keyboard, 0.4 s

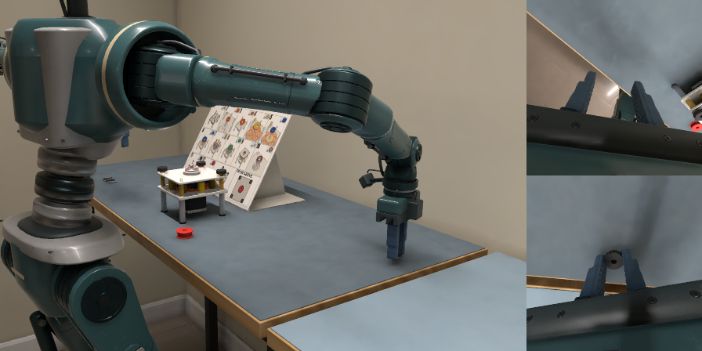R 273 431 1097, 0 100 0, 59 0 81, 24. L -411 293 1569, 0 100 0, 89 0 -45, 50. Base. Camera 455, 0 24 97, 100 0 0

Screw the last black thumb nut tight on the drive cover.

R> a26 r46 w13 q13 x12
